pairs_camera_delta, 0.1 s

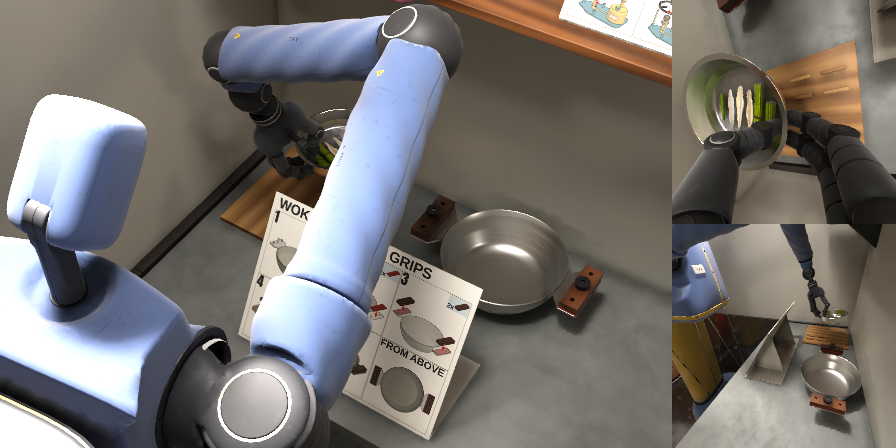R -61 -128 1999, 35 41 84, -71 71 -5, 0, tips 0 -12 175, 15 9 177, -15 8 178. Base. Camera 1549, -1 -68 -73

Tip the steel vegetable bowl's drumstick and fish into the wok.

position x=+20 y=+8 z=-9 rotation rx=-0.1 ry=+1.8 rz=+1.7 thumb thumb_x=+0 thumb_y=+21 thumb_z=-11 index index_x=+0 index_y=-16 index_z=-8 middle middle_x=+0 middle_y=-19 middle_z=-9 | base forward=+0 left=+0 turn_left=+0.0
